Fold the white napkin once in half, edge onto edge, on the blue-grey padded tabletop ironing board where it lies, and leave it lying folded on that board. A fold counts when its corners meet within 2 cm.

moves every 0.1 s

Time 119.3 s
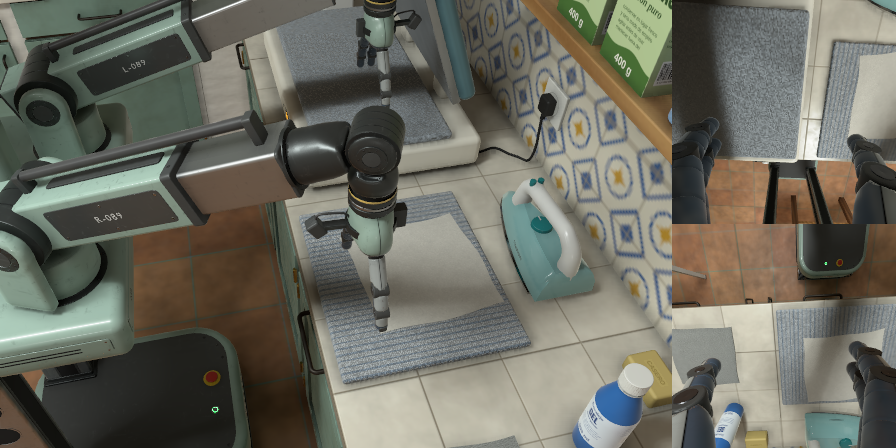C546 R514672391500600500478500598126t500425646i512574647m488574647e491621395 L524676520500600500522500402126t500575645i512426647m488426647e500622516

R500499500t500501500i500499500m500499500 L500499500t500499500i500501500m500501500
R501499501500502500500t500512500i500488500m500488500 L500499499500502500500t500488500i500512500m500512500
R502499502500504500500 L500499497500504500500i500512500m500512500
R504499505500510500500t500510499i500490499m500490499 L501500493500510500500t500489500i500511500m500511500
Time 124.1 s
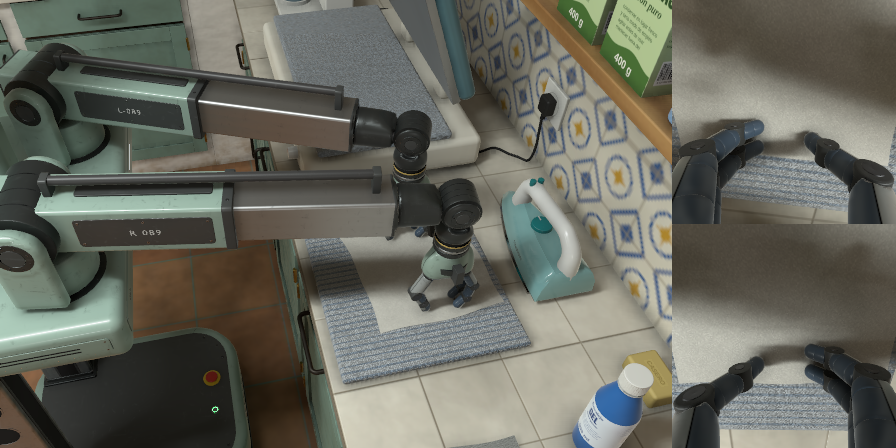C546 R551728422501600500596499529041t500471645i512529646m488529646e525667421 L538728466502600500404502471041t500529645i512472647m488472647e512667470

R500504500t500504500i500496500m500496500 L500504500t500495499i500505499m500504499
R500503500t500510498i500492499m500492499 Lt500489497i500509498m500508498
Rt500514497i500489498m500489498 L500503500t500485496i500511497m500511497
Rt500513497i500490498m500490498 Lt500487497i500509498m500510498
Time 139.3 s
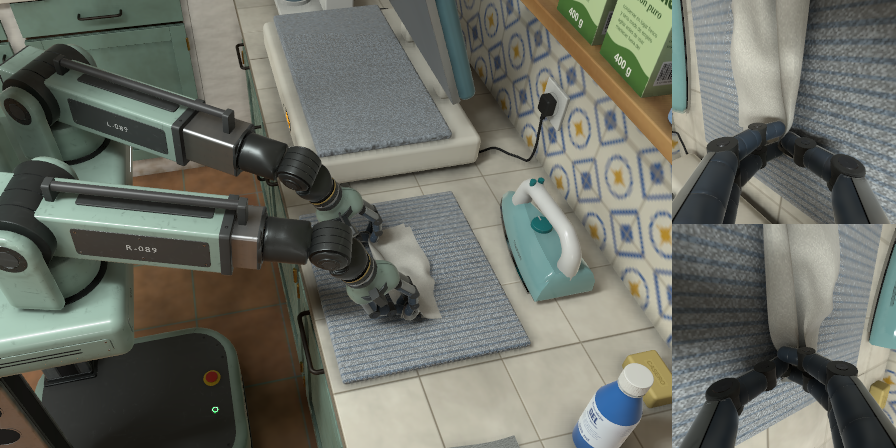C546 R532726416551585515581447525000t500496643i512502644m488508646e476671409 L519726460551585516419553475000t500506643i512493646m488494646e465672460

hold
hold
hold
hold
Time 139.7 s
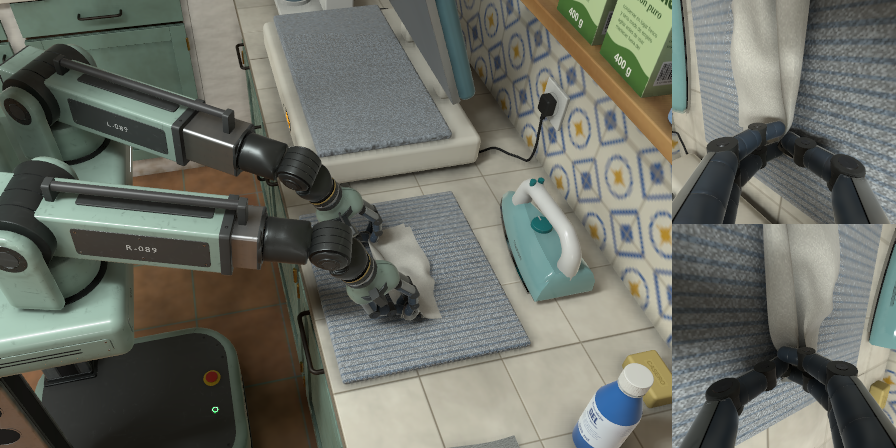C546 R532726416551585515581447525000t500496643i512502644m488508646e476671409 L519726460551585516419553475000t500506643i512493646m488494646e465672460

hold
hold
hold
hold
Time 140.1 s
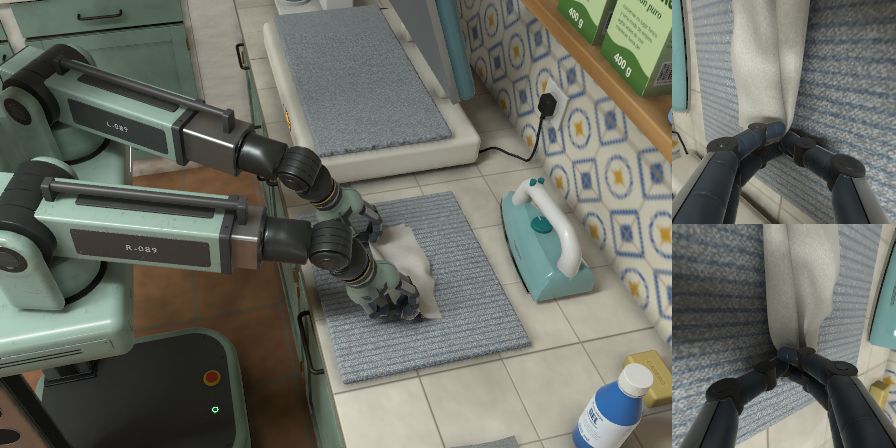C546 R532726416551585515581447525000t500496643i512502644m488508646e476671409 L519726460551585516419553475000t500506643i512493646m488494646e465672460

hold
hold
hold
hold
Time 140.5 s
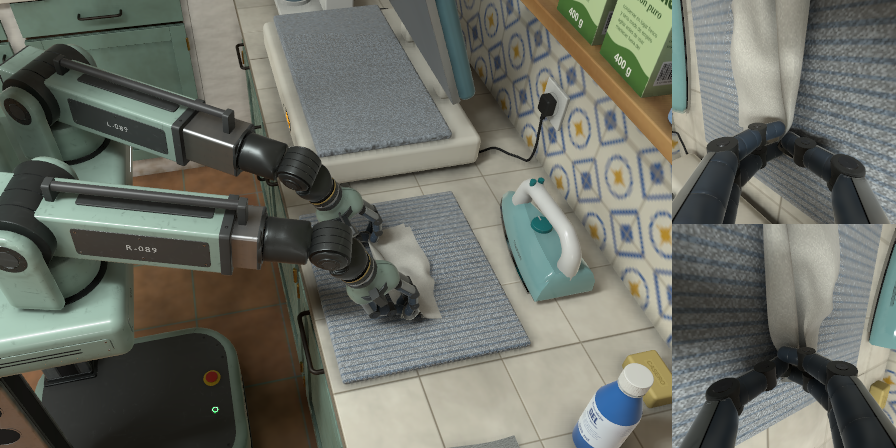C546 R532726416551585515581447525000t500496643i512502644m488508646e476671409 L519726460551585516419553475000t500506643i512493646m488494646e465672460

hold
hold
hold
hold
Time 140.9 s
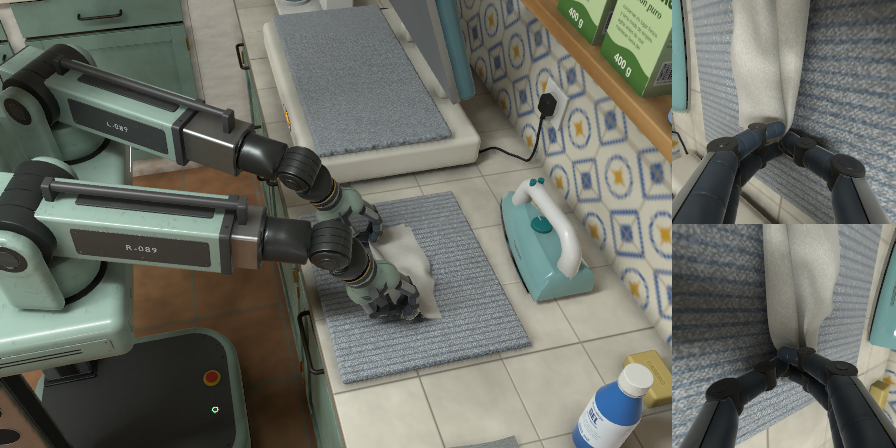C546 R532726416551585515581447525000t500496643i512502644m488508646e476671409 L519726460551585516419553475000t500506643i512493646m488494646e465672460

hold
hold
hold
hold
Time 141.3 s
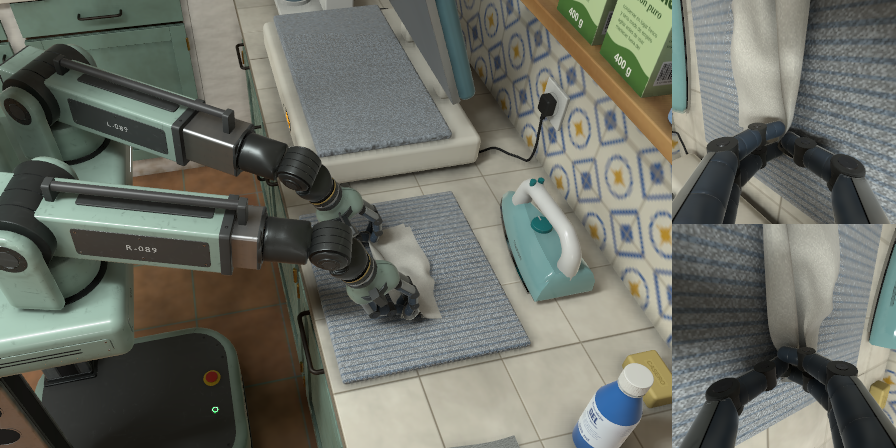C546 R532726416551585515581447525000t500496643i512502644m488508646e476671409 L519726460551585516419553475000t500506643i512493646m488494646e465672460

hold
hold
hold
hold
